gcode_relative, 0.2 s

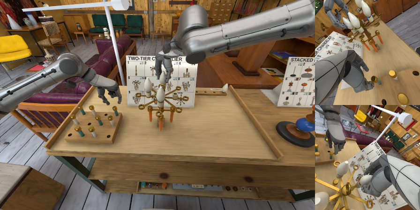R 612 -2 1064, -1 -1 -100, 81 59 -1, 26, tips 15 29 134, 26 72 135, 7 71 135, -11 46 60. L 582 246 938, 0 0 -100, -26 97 0, 21, tips 14 -25 135, 16 -78 136, 7 -47 80, -11 -44 71. Base. Camera 139 5 1333, 74 3 -67, 4 -100 0

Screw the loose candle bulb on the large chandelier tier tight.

T1 G91 G1 X-0.4 Y0.3 Z-0.1 A0.2 B-0.1 C-21.2 S11.5
